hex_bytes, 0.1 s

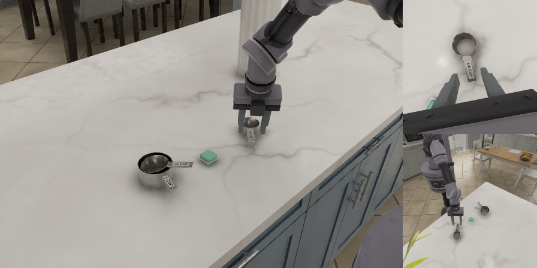R 141 576 846, 1 95 30, 100 0 -5, 46. Camera 642, 1 58 82, 100 -1 0

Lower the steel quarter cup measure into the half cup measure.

7F87FF81880080080094C
